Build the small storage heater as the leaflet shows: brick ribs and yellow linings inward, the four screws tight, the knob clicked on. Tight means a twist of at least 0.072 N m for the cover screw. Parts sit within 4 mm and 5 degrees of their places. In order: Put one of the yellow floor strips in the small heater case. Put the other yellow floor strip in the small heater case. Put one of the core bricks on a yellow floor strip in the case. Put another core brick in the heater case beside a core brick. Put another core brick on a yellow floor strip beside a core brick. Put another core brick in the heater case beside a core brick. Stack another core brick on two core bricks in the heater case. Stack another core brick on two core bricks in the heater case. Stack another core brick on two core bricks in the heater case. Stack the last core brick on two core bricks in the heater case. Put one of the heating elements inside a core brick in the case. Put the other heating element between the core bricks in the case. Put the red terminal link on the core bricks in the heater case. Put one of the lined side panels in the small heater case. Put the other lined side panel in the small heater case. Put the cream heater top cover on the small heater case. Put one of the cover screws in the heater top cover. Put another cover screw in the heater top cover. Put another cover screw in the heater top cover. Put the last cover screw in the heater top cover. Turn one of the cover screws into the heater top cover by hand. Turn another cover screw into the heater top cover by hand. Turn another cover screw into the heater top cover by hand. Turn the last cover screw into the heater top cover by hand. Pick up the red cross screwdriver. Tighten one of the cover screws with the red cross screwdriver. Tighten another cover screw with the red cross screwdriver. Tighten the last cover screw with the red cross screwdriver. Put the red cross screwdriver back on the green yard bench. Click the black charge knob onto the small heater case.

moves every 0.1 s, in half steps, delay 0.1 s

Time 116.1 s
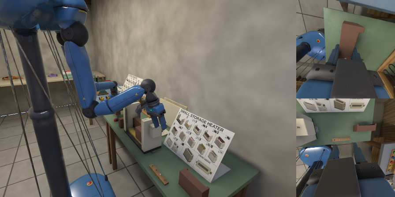C519 R518602431529596498562479425047e427577434 L412649622500600500585500553040e376572553

L500482498
L500482498
hold
hold
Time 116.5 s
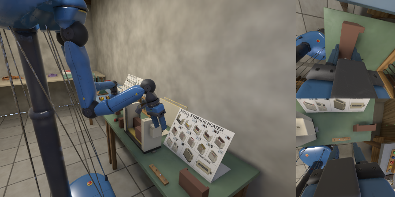C519 R518602430529596498562479425047e427577434 L412649622500600500585500553040e376572553

R499494496 L500484498
R499486496e500490500 L500474498e500490498
R499470496e500474500 L500460498e500474498
R499460496e500464500 L500448498e500464500
R497464496e498466500 L500452498e500466500
